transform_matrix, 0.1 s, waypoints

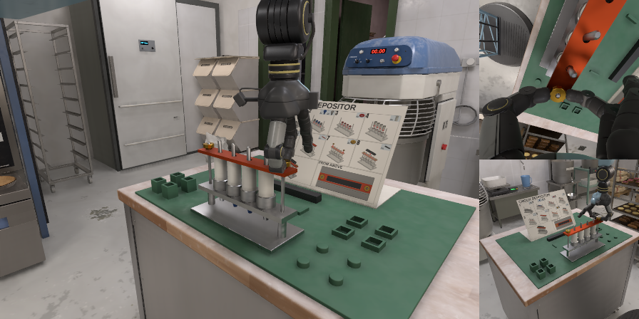R 523 14 1086, 5 1 -100, 97 22 5, 24, tips 0 -27 157, 30 117 163, 0 21 159, -30 116 164. Camera -15 -260 1277, 78 56 -28, 58 -82 -2
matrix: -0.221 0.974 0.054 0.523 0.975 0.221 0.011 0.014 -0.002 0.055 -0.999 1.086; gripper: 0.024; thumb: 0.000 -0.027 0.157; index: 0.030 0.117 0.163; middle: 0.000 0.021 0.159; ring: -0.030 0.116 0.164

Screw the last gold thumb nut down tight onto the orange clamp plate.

matrix: 0.602 0.798 0.043 0.523 0.799 -0.601 -0.032 0.014 0.000 0.053 -0.999 1.087; gripper: 0.009; thumb: 0.000 -0.019 0.155; index: 0.030 0.104 0.172; middle: 0.000 0.010 0.155; ring: -0.030 0.104 0.172
